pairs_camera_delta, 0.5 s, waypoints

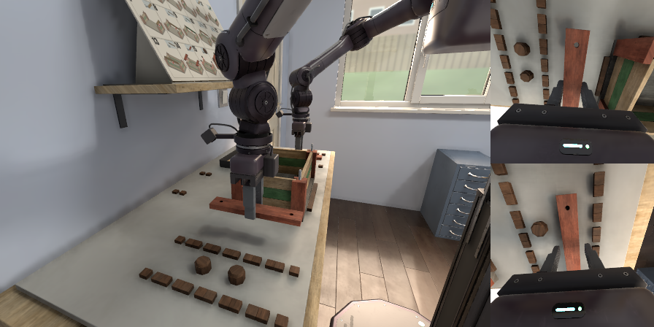R 225 -59 957, 3 94 34, 37 -33 87, 48. L 18 89 461, 2 94 34, 37 -32 87, 33. Camera 323, -3 -94 -34

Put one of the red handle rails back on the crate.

R: position x=+0 y=+0 z=+0 rotation rx=+0.0 ry=-0.1 rz=+0.0 | L: position x=+10 y=-76 z=+0 rotation rx=-0.1 ry=+0.0 rz=-0.2 grip=-33
